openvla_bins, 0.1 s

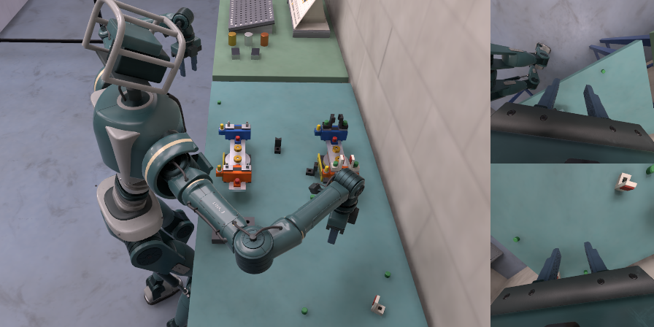R 253 196 1183, -3 70 71, 37 -65 66, 46. L -219 -361 1607, -1 71 70, 68 -51 52, 47. Base. Camera 1110, 2 -71 -70

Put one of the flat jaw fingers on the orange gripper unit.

140 142 116 128 131 130 106 128 128 128 128 128 128 108 128 128 128
